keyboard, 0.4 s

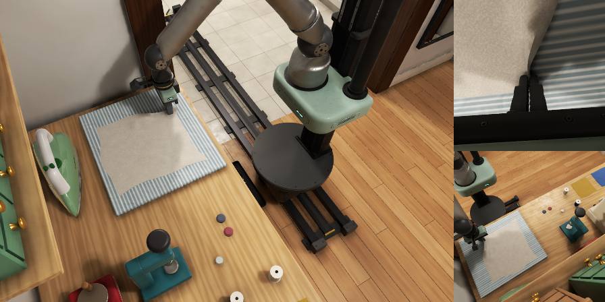R -204 888 782, 0 100 -2, -43 2 90, 2. Camera 916, -1 82 57, 100 1 0

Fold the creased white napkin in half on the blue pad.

> d2 r28 s15 i2 x1
